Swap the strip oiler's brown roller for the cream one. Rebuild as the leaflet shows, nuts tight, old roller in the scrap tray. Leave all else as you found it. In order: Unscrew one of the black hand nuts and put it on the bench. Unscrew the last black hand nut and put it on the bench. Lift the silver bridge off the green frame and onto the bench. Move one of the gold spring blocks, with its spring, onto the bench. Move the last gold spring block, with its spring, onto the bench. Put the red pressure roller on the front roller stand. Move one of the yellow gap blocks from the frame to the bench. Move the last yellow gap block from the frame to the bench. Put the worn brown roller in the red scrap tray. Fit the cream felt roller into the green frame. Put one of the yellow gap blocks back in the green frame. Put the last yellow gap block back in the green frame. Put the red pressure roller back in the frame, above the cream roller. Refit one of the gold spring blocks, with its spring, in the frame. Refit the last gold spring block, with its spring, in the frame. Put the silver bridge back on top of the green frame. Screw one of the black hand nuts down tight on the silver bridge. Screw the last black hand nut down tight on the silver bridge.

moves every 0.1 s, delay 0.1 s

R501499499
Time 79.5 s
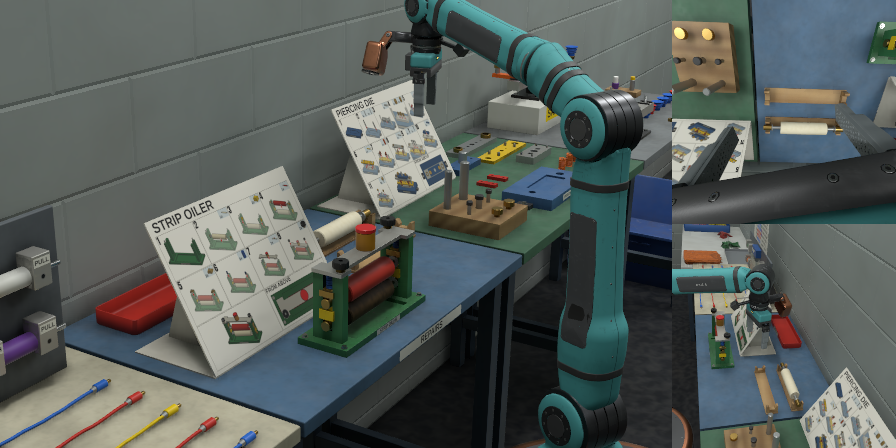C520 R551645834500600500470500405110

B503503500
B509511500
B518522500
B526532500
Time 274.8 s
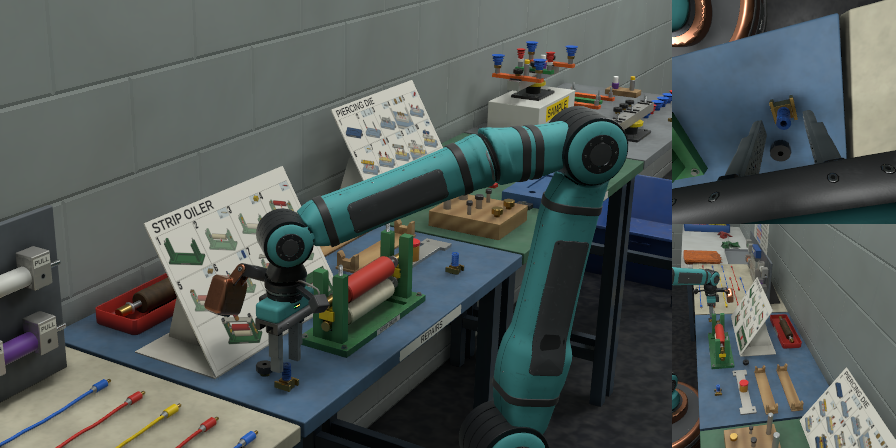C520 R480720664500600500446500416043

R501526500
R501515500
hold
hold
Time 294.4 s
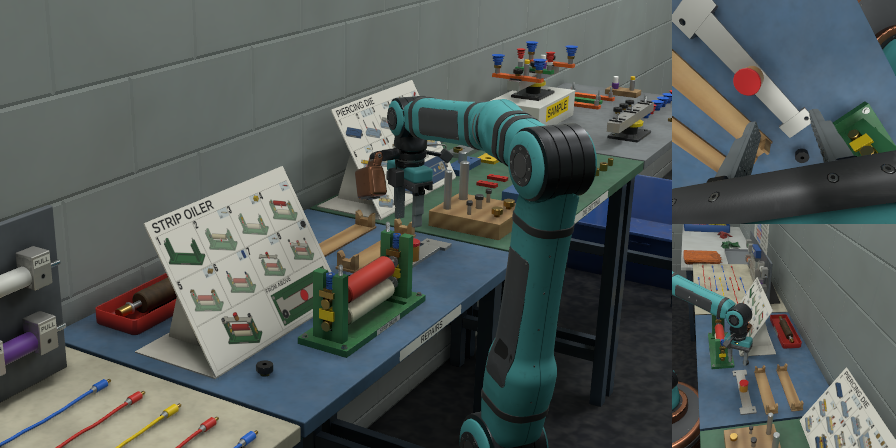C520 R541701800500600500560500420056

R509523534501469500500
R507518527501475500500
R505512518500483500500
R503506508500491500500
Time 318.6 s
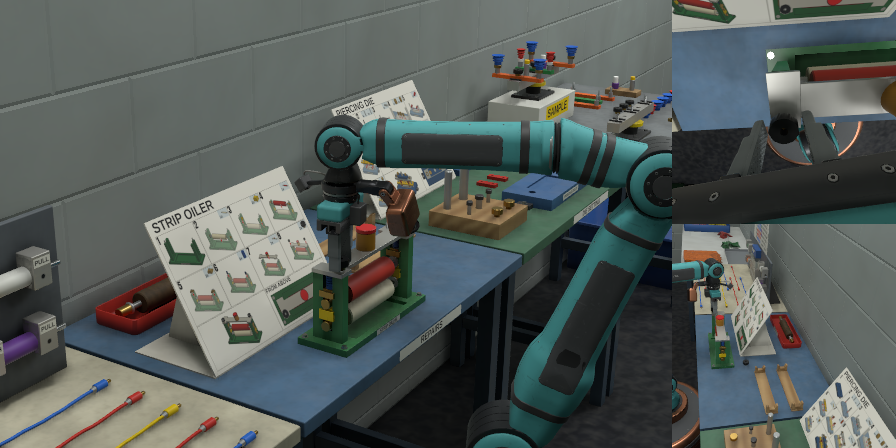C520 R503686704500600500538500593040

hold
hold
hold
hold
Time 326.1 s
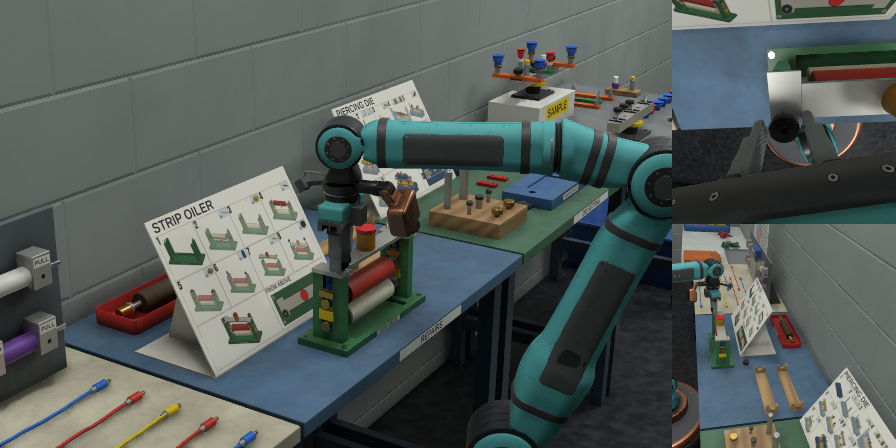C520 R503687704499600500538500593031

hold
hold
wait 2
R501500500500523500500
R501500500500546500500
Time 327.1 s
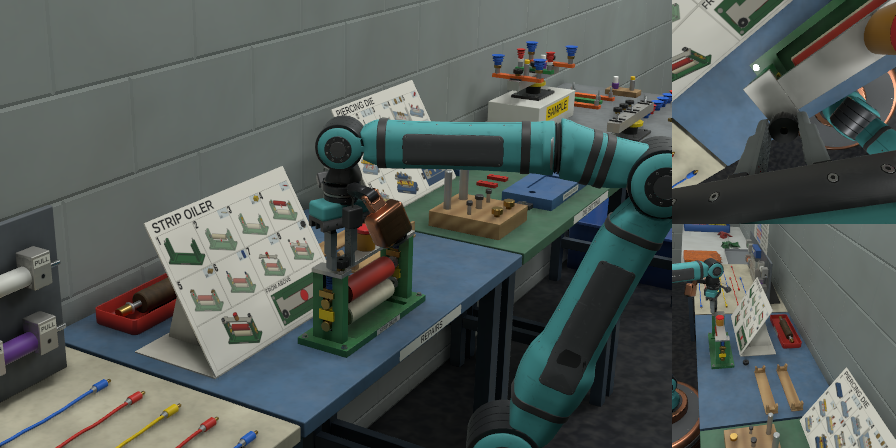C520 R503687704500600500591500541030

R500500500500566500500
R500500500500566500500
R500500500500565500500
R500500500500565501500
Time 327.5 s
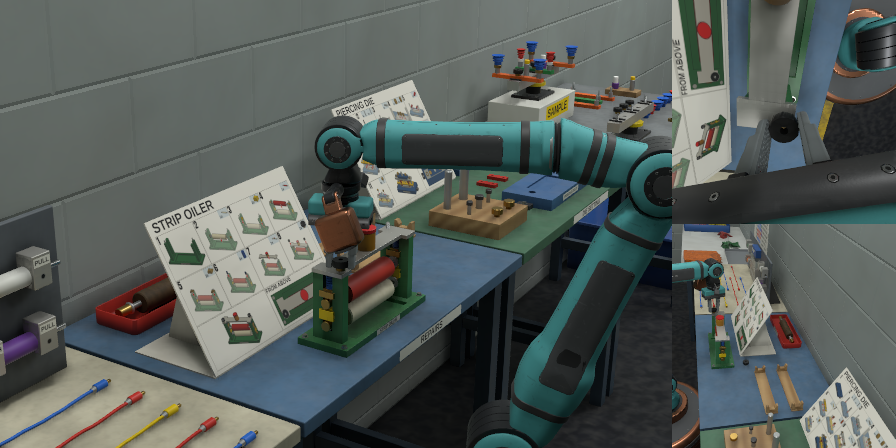C520 R503687704500600500591500459030

R500500500500565501500
R500500500500566501500
R500500500500566500500
R500500500500566500500
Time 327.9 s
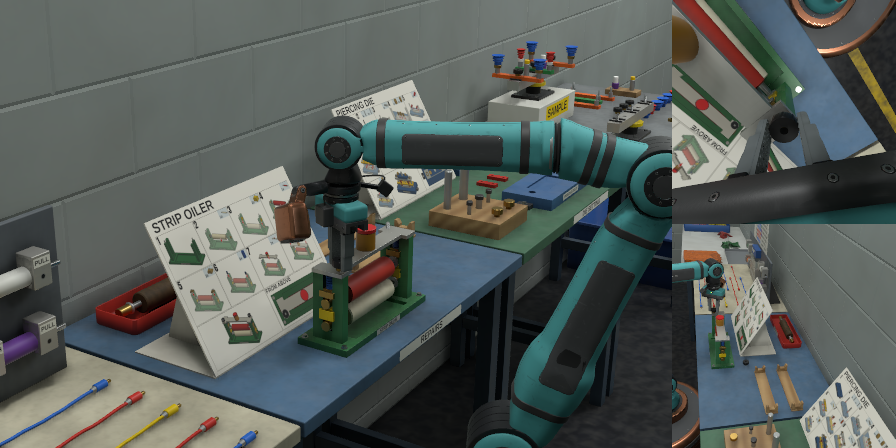C520 R503687704500600500532500405030

R500500500500565501500
R500500500500565501500
R500500500500565500500
R500500500500566500500
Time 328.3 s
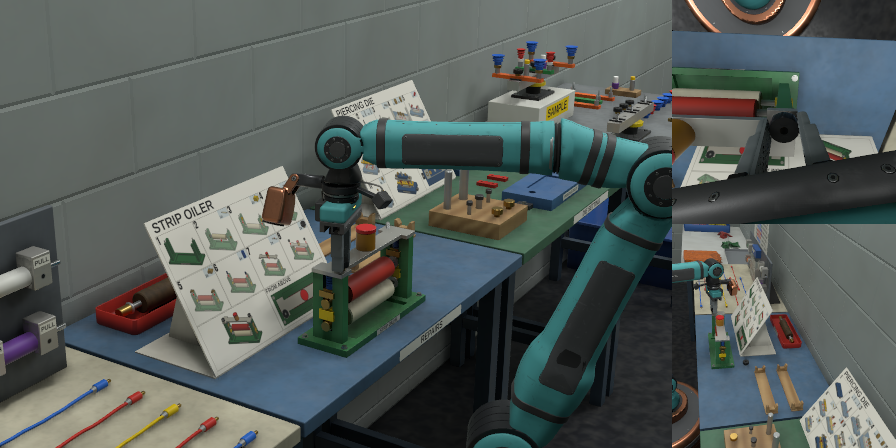C520 R503687703500600500452500413030

R500500500500566500500
R500500500500566500500
R500500500500565500500
R500500500500565500500
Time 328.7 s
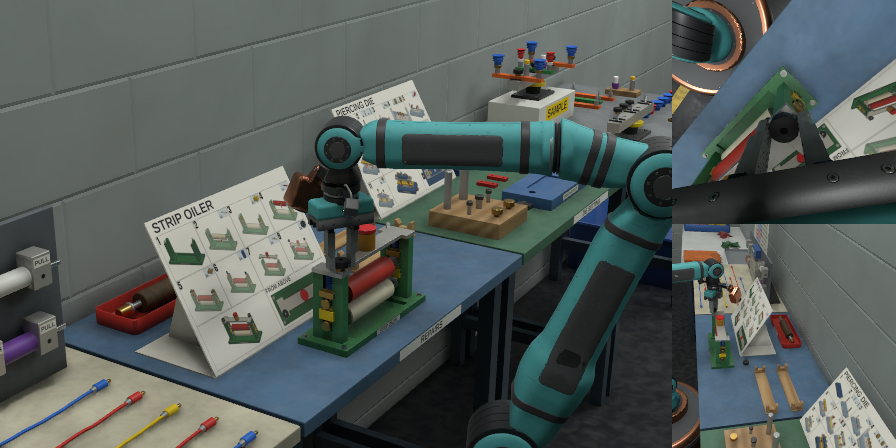C520 R503687703500600500403500477030

R500500500500565500500
R500500500500566500500
R500500500500566500500
R500500500500566500500
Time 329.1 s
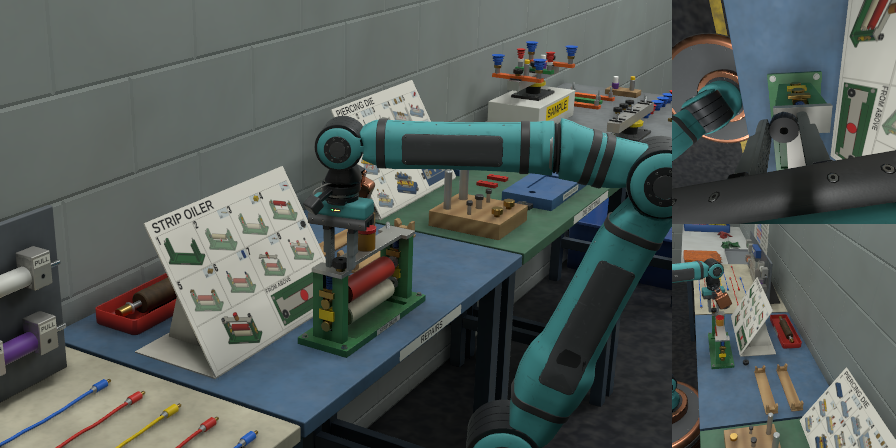C520 R503687703500600500418500557030

R501500500500565500500
R501500500500561500500
R501500500500542500500
R501500500500521500510
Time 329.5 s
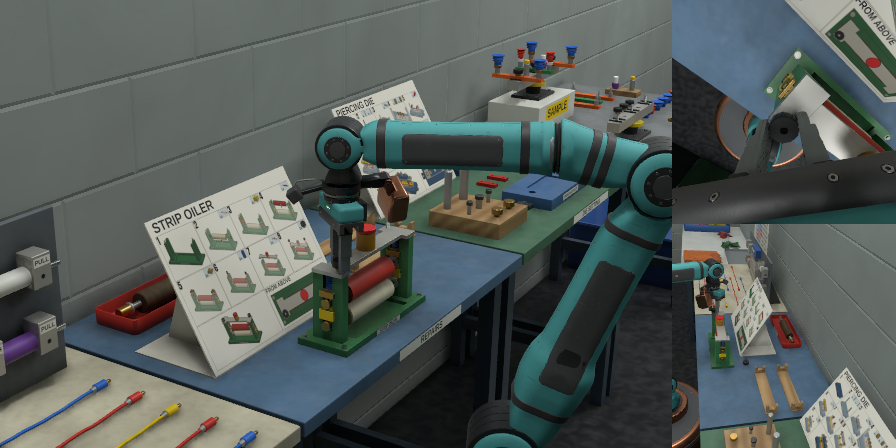C520 R503687703500600500482500598030

hold
hold
R500499500
hold
hold
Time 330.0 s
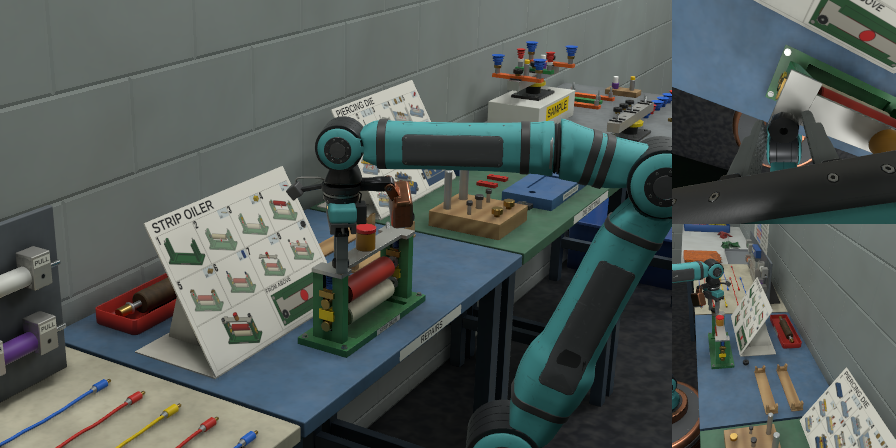C520 R503687704500600500493500600040

hold
R501499500500477500500
R501499500500454500500
R501499500500438500500
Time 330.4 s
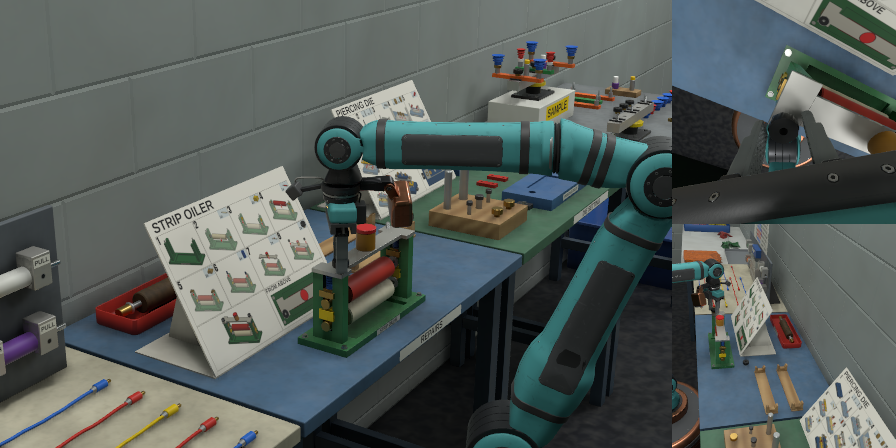C520 R503687704500600500478500597040

R501499499501435500500
R501499499501434500500
R501499500500434501500
R500499500500434501500
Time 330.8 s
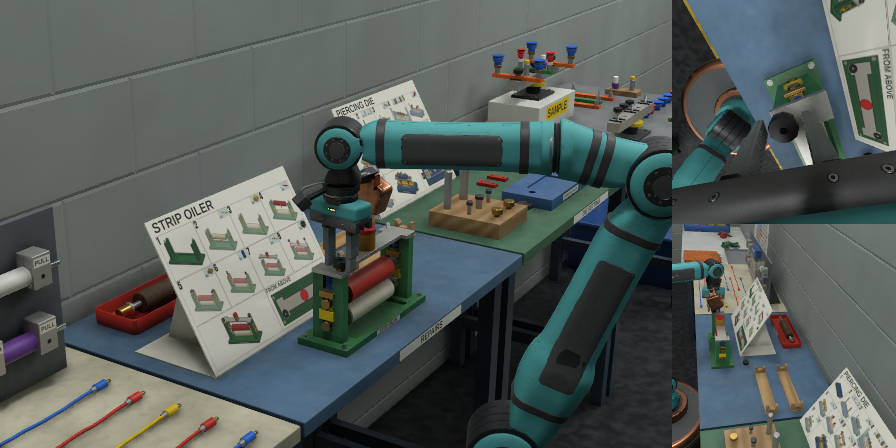C520 R503687704500600500413500550040

R500500500500435500500
R501500500500435500500
R501499500500435500500
R501499500500435501500
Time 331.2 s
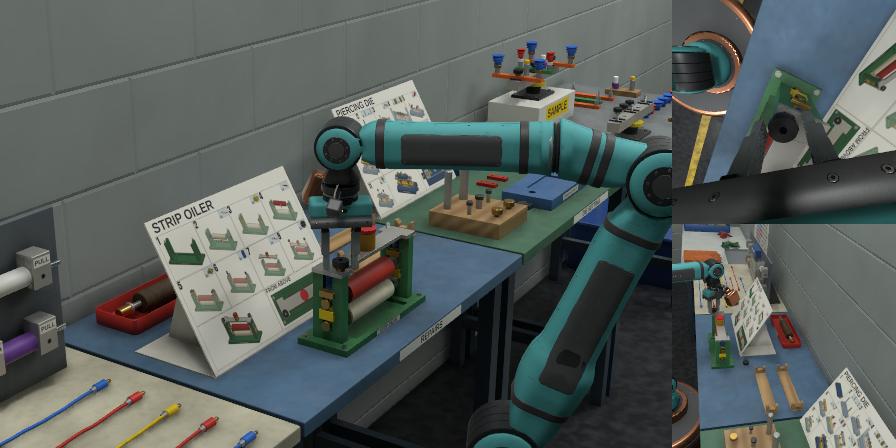C520 R503687704501600500405501470040

R501499499500435501500
R501499499500434501500
R501499500500434500500
R501499500500434500500
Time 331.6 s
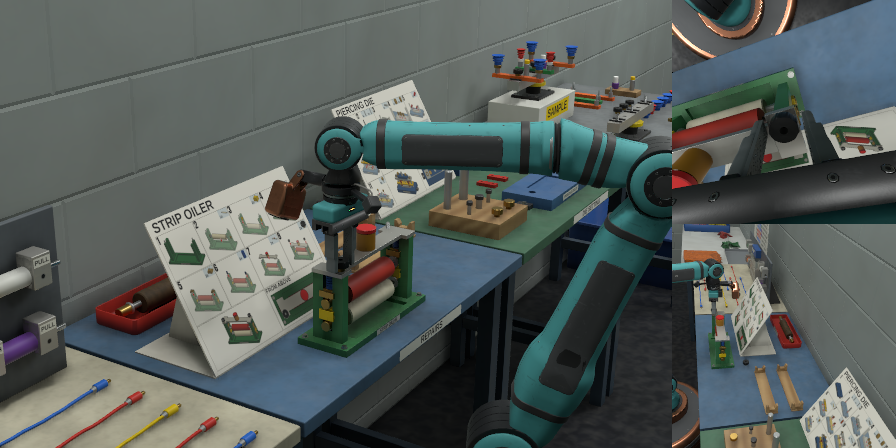C520 R503687703500600500458500409040

R500500500500435500500
R500499500500435500500
R500499500500435500500
R501499500500435500500
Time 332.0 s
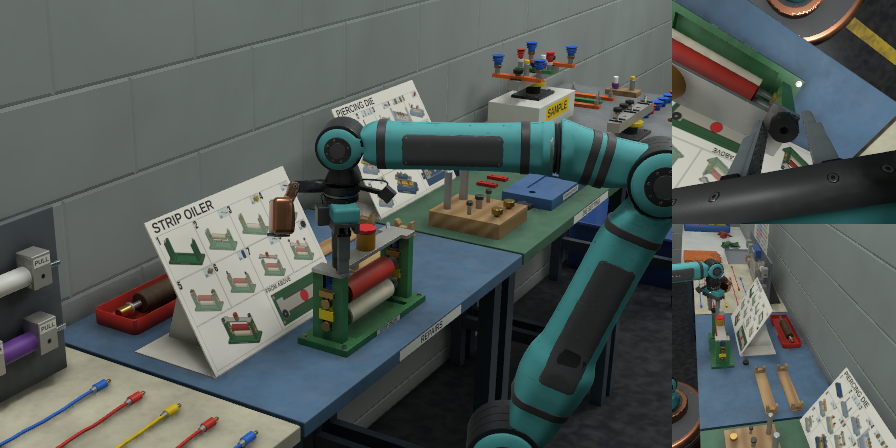C520 R503687704500600501539501408040

R501499500500435500500
R501499500500434499500
R501500500500434499500
R500500500500435499500
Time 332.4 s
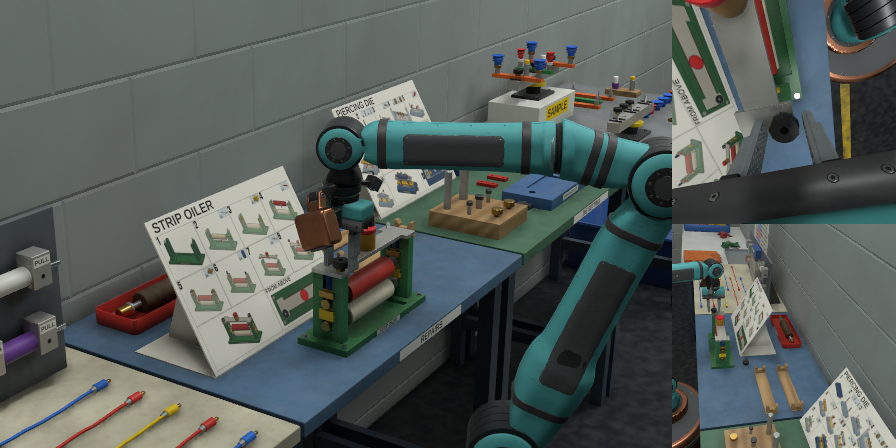C520 R503687704500600501594501467040

R500499500500435500500
R500499499500435500500
R501499499500434499500
R501499500500434499500
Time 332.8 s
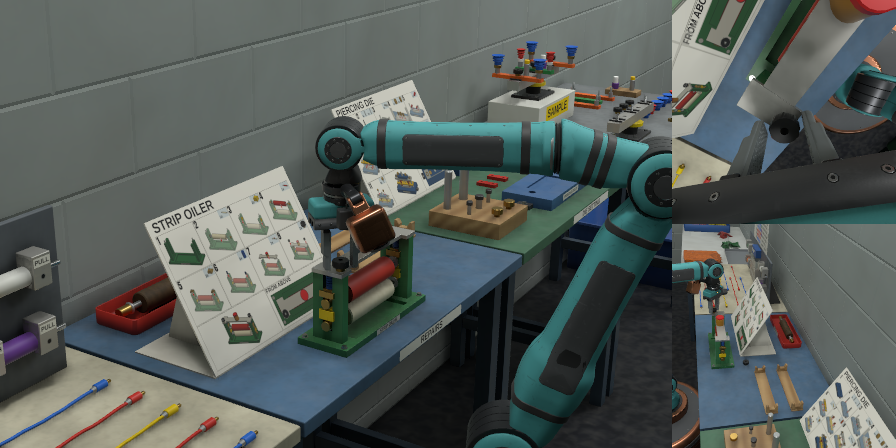C520 R503687704499600500588501547040

R501499500500438499500
R500499500500458500500
hold
R501500500501495500500
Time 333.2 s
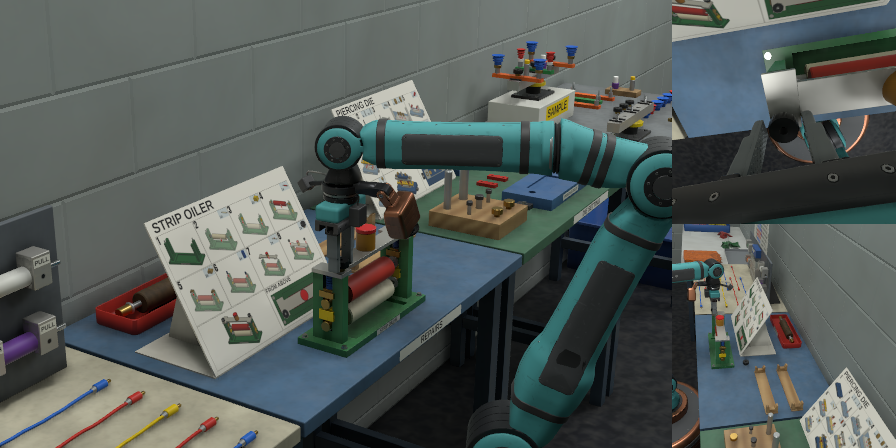C520 R503687704500600500540500592040

R501500500501500500460
R501499500500500500500
hold
hold
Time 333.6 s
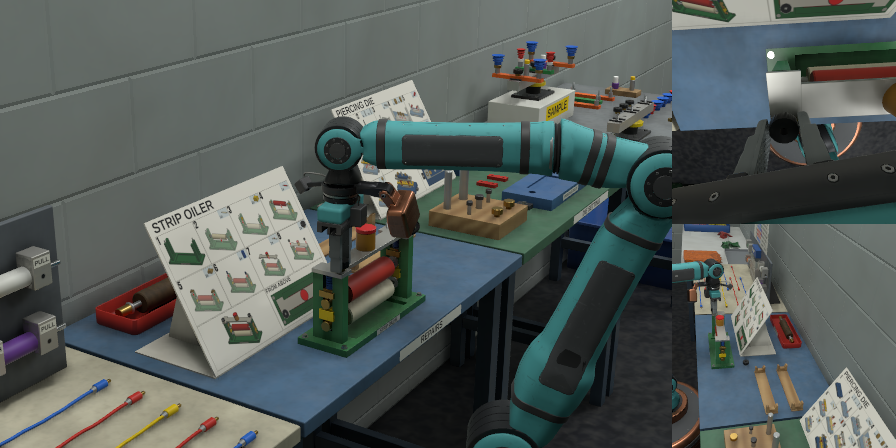C520 R503687704500600500538500592030

hold
hold
R501499500500523500500
R501499500500546500500
R501499500500562500500
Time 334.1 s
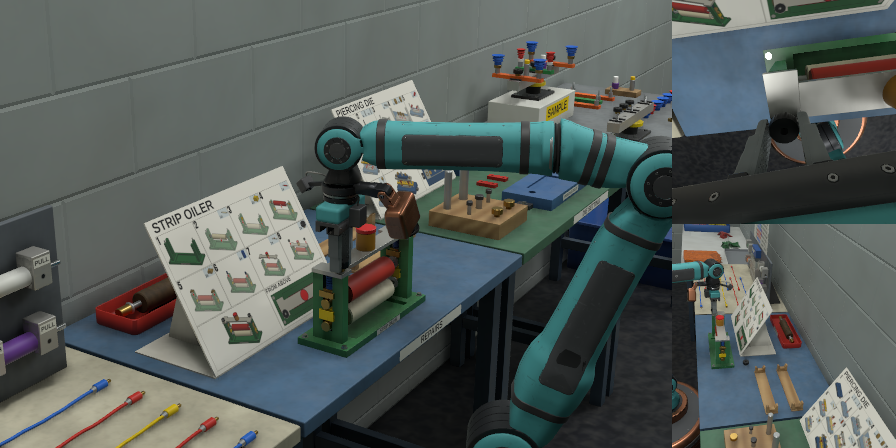C520 R503687704500600500560500580030

R501499500500565500500
R501499500500566500500
R500499500500566500500
R500499500500566501500
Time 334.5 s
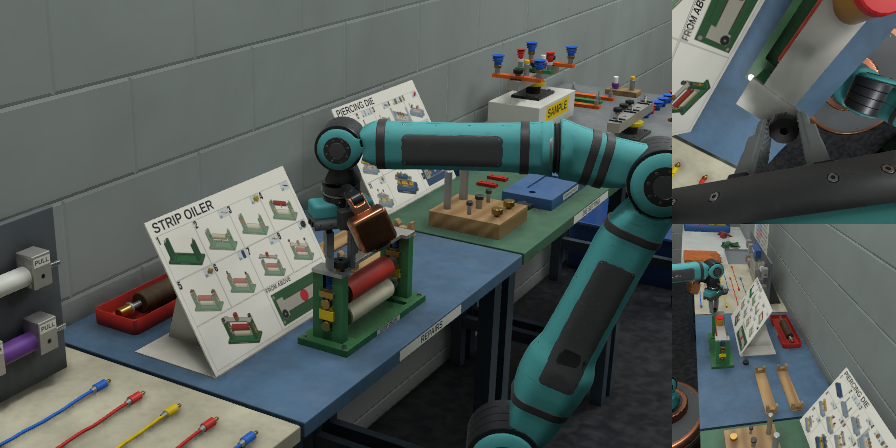C520 R503687704500600500600500510030

R500499500500565501500
R500499500500565501500
R500499500500565501500
R500499500500566501500
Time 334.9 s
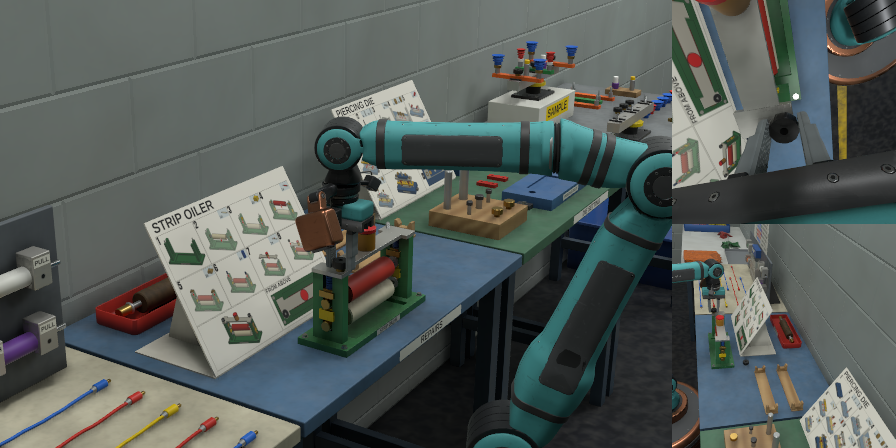C520 R503687704500600500567500426030

R500499500500566500500
R500499500500566500500
R500499500500565500500
R500499500500565500500
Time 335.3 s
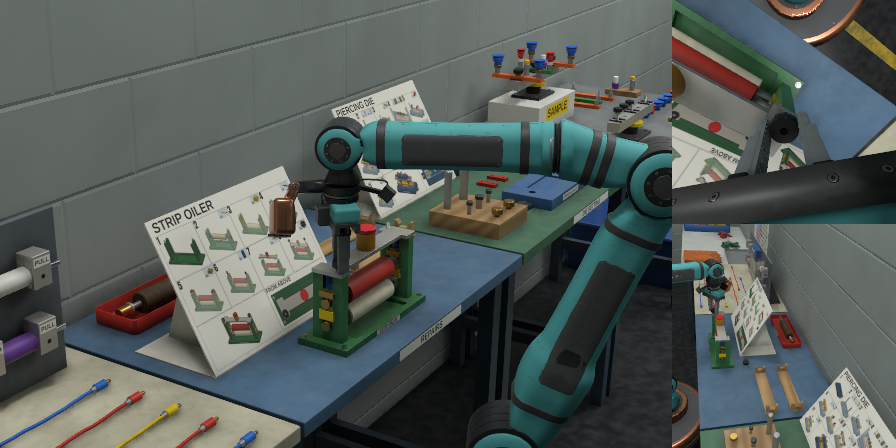C520 R503687704500600500501500400030

R500499500500565500500
R500499500501566500500
R500499500501566500500
R500499500500566500500
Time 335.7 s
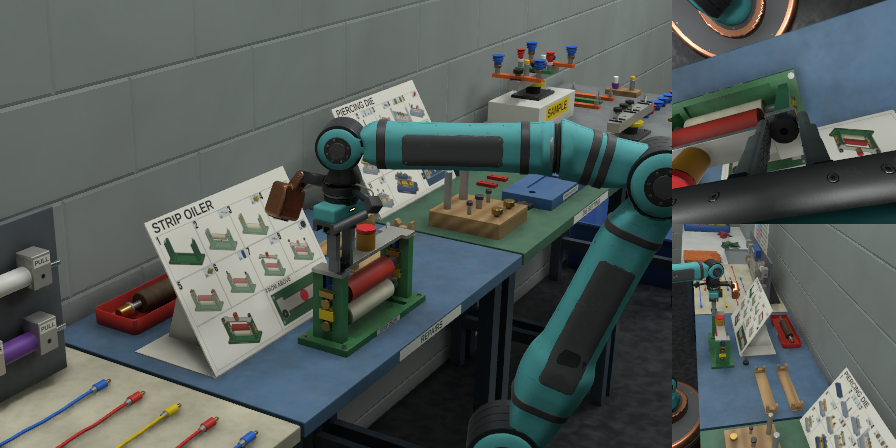C520 R503687703500600500426500432030

R500499500500566500500
R500499500500565500500
R500499500500565500500
R500499500500565500500
